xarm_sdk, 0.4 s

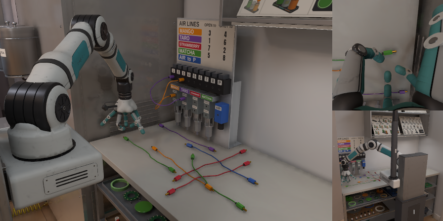R 531 472 62, 0 0 -100, 88 47 0, 35, tips 0 -25 133, 113 -37 129, 15 21 133, -15 21 133, -112 -37 129. Base. Camera -85 -710 594, 55 77 -32, 81 -58 0
arm.set_servo_cartesian([530.8, 471.5, 61.8, -179.9, -0.2, 118.0])
arm.set_gripper_position(186)
arm.move_thumb(0.0, -25.1, 132.8)
arm.move_index(112.8, -37.0, 129.0)
arm.move_middle(15.1, 20.6, 132.8)
arm.move_ring(-14.6, 20.5, 132.7)
arm.move_little(-112.5, -36.5, 129.1)
base.move(0.0, 0.0, 0.0)

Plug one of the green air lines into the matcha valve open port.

arm.set_servo_cartesian([530.3, 472.1, 4.7, -180.2, 0.1, 118.9])
arm.set_gripper_position(184)
arm.move_thumb(0.0, -24.9, 132.8)
arm.move_index(113.0, -37.1, 128.7)
arm.move_middle(15.1, 20.7, 132.7)
arm.move_ring(-14.7, 20.7, 132.7)
arm.move_little(-112.7, -36.5, 128.8)
